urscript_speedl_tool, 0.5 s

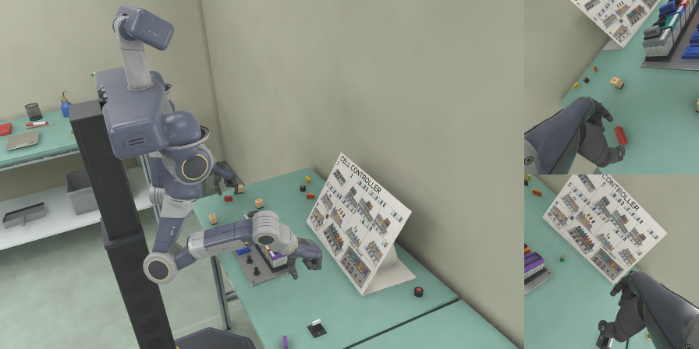R 43 844 939, 0 100 1, 89 0 46, 32, tips 15 14 124, 15 79 125, 6 44 74, -10 40 66, -21 39 59. L -235 943 1564, 0 100 0, -99 0 11, 31, tips 15 -15 124, 15 -79 125, 7 -43 74, -10 -40 66, -21 -39 59. Base. Camera 986, -5 49 87, 100 9 0

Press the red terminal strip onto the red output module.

speedl(in_tool([0.000, 0.000, 0.000, 0.00, 0.00, 0.00]), a=5) # right
rq_move(170) # right
set_thumb([0.000, 0.000, 0.000]) # right
set_index([0.000, 0.000, 0.000]) # right
set_middle([0.000, 0.000, 0.000]) # right
set_ring([0.000, 0.000, 0.000]) # right
set_little([0.000, 0.000, 0.000]) # right
speedl(in_tool([0.001, -0.001, 0.034, 0.00, 0.00, 0.00]), a=5) # left
rq_move(178) # left
set_thumb([0.000, -0.008, 0.000]) # left
set_index([0.000, 0.007, 0.000]) # left
set_middle([0.000, 0.000, 0.000]) # left
set_ring([0.000, 0.000, 0.000]) # left
set_little([0.000, 0.000, 0.000]) # left
set_base([0.000, 0.000, 0.000])
